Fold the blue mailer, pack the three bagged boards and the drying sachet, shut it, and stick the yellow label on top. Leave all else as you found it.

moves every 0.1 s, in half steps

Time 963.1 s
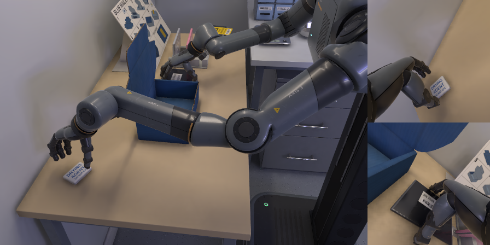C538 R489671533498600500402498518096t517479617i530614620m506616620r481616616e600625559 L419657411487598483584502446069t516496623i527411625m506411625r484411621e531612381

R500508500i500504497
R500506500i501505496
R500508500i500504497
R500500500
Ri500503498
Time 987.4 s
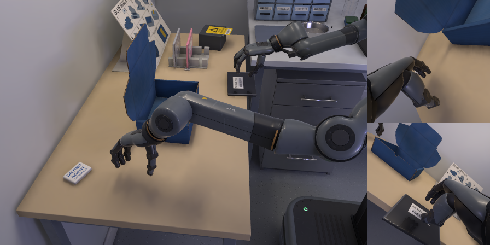C538 R553657524465594501407465507036t517520623i526573625m506573624r485573621e679623549 L463657404487598483584502446069t516496623i527411625m506411625r484411621e575611374

R533500502503492537500m500500501
R539506501500492537500
R542510500500492537500
R543512501500492537500
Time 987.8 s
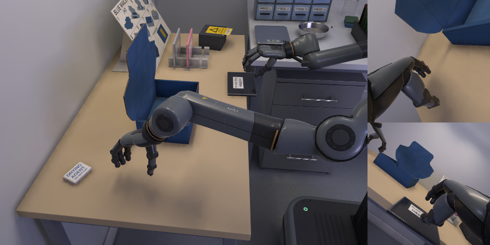C538 R560657524441581499419441500037t517520624i526573625m506573625r485573621e696627530 L463657404487598483584502446069t516496623i527411625m506411625r484411621e575611374

R543514501499492536500
R543516501499492536500
R539526501499492536500
R533536499499494536500
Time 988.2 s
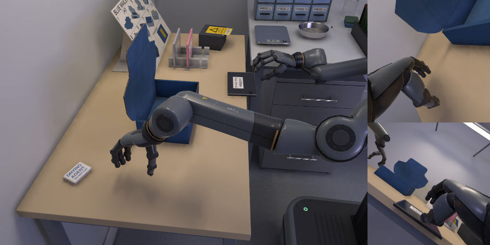C538 R570661524420559494441420496037t517520624i526573624m506573625r485573621e702629508 L463657404487598483584502446069t516496623i527411625m506411625r484411621e575612374

R523548495497498535500
R513554492497500532500e469524468
R499546494499500522500e471520499
R488532499499500512500e476516517
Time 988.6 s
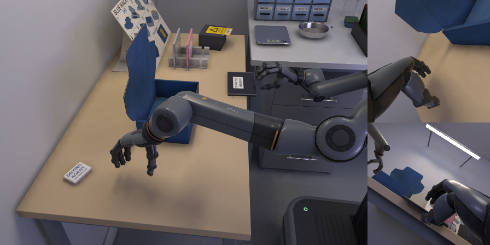C538 R571670523409542493458409497037t517520624i526573624m506573625r485573621e697634501 L463657404487598483584502446069t516496623i527411625m506411625r484411621e575612374

R490518500e485508514
R496506499e497502505
hold
hold
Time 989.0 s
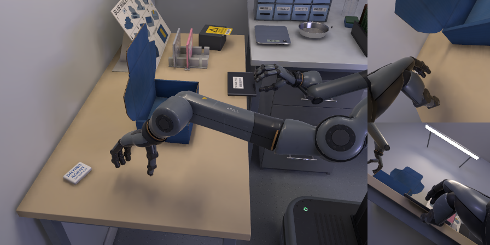C538 R570672523409541492459409497037t517520624i526573624m506573625r485573621e695635503 L463657404487598483584502446069t516496623i527411625m506411625r484411621e575612374

R494500501
R489500502e496502512
R480500500e492504521
R476500500e489504526
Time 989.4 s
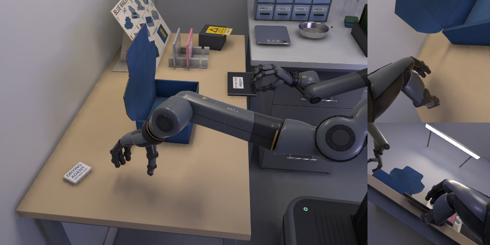C538 R567672523409541492459409497037t517520624i526573624m506573625r485573621e694635505 L463657404487598483584502446069t516496623i527411625m506411625r484411621e575612374

R473500500e484506526
R472502502e483508517
R477502501
R486500500
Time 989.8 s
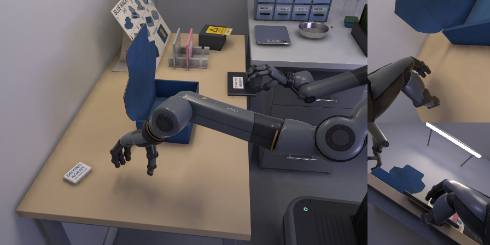C538 R561672523409541492459409497037t517520624i526573624m506573625r485573621e690637509 L463657404487598483584502446069t516496623i527411625m506411625r484411621e575612374

hold
hold
hold
Rt500505500i500496500m500494500r500495500
hold
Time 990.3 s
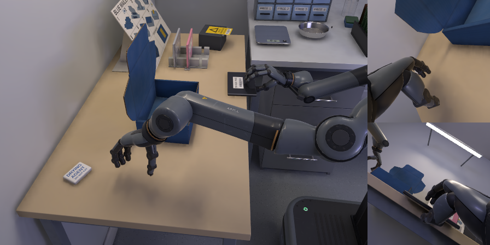C538 R561672523409541493459409497035t517521624i526572625m506572625r485572621e690637509 L463657404487598483584502446069t516496623i527411625m506411625r484411621e575612374

Rt500505500i500496500m500494500r500495500
Rt500505500i500496500m500494500r500496500
Rt500504500i500496500m500494500r500496500
Rt500504500i500496500m500494500r500496500
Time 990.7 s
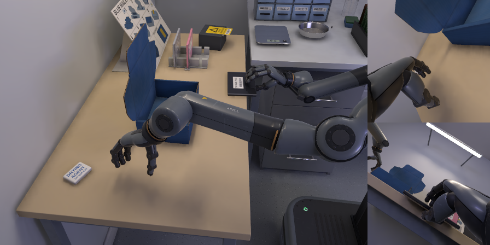C538 R561672523409541493459409497023t517527624i525568625m506564625r486567621e690637509 L463657404487598483584502446069t516496623i527411625m506411625r484411621e575612374

Rt500504500i500496500m500494500r500496500
Rt500505500i500496500m500494500r500496500
Rt500505500i500495500m500494499r500496500
Rt500505500i500495500m500499499r500495500
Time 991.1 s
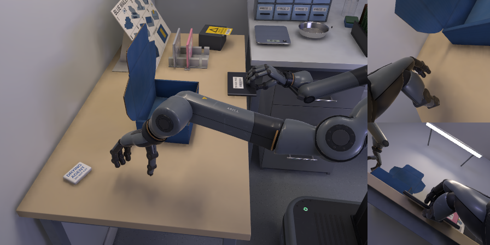C538 R561672523409541493459409497012t517531624i525562625m506558625r486561621e690637509 L463657404487598483584502446069t516496623i527411625m506411625r484411621e575612374

Rt500500499i500495500r500495500
Ri500495500r500495500
Rt500499500i500495500r500495500
Rt501509498i500498499m500498499
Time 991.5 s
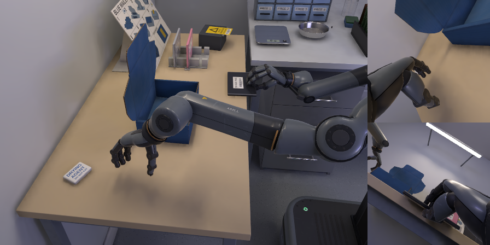C538 R561672523409541493459409497010t517530624i524557625m506558625r487555621e690637509 L463657404487598483584502446069t516496623i527411625m506411625r484411621e575612374

Rt502518495i500495497m500495498r500498499
Rt502524492i499491496m500494498r500497499
R499498502t502521493i499490496r500496498
R499494502m500493497
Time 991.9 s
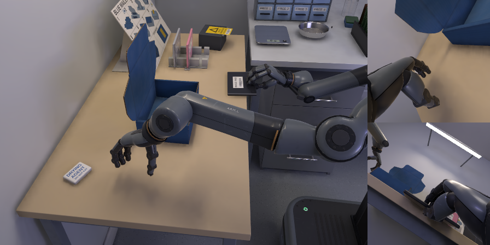C538 R561671523409541493459409497006t517535623i524557624m506558625r487556621e690637509 L463657404487598483584502446069t516496623i527411625m506411625r484411621e575612374

R497490500
R497484500
R497478500
R494472501
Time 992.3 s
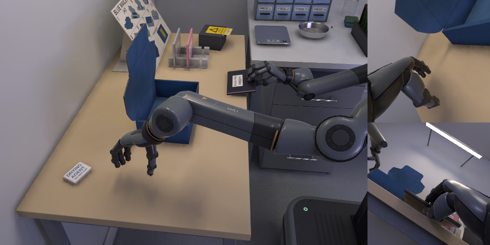C538 R560668523409541493459409497005t517536623i524557624m506557624r487556621e691637509 L463657404487598483584502446069t516496623i527411625m506411625r484411621e575612374

R494474501
R494478501
R497486500
Rt502516494i499488495
